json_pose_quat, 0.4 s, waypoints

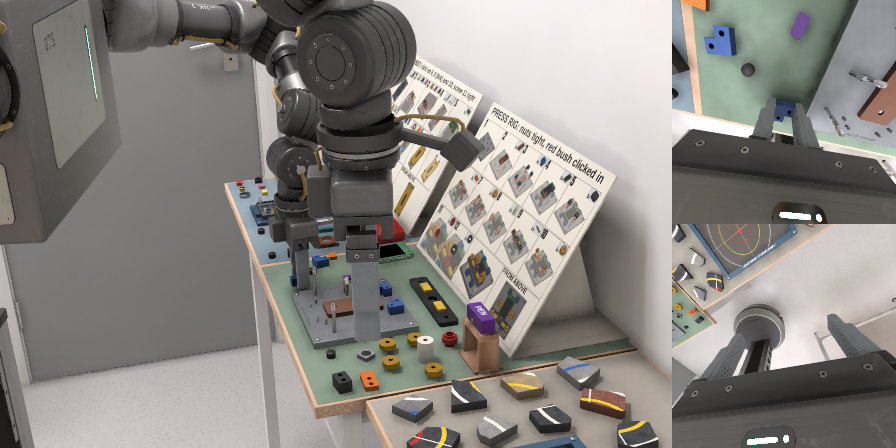R 488 -384 343, 0 0 -100, 0 -100 0, 110. L 369 303 23, 0 0 -100, 32 -95 1, 23. Base. Camera 495 -1078 699, -4 92 -39, 100 2 -5
{"right": {"position": [0.488, -0.384, 0.343], "rotation": [0.000, 1.000, 0.000, 0.000], "gripper": 0.110}, "left": {"position": [0.369, 0.303, 0.023], "rotation": [0.002, 0.987, 0.160, 0.001], "gripper": 0.023}, "base": [0.000, 0.000, 0.000]}

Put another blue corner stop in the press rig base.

{"right": {"position": [0.488, -0.385, 0.343], "rotation": [0.000, 1.000, 0.000, 0.001]}, "left": {"position": [0.372, 0.293, 0.076], "rotation": [0.000, 0.967, 0.255, -0.001], "gripper": 0.000}}
